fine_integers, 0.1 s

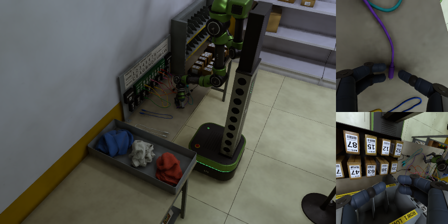R 299 -322 315, 11 46 -88, -24 87 43, 22, tips 0 -20 130, 12 18 131, -12 19 130. L 305 255 9, 10 7 -99, -77 63 -3, 22, tips 0 20 129, 12 -19 130, -12 -19 130. Base. Camera -423 1809 1490, 35 -66 -67, -88 -48 1
29892,-32200,31456,-3182,28834,6882,2168,0,-2001,12950,1152,1842,13060,-1151,1913,13041,30530,25549,903,-12987,27254,312,2189,0,2013,12930,1151,-1914,13044,-1152,-1857,13026,0,0,0

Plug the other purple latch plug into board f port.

29890,-32203,31454,-3183,28832,6873,2154,0,-2023,12960,1151,1870,13073,-1152,1919,13051,30507,25491,-331,-12985,27252,292,2228,0,2083,12875,1152,-1946,13040,-1151,-1829,13033,1,-15,-1
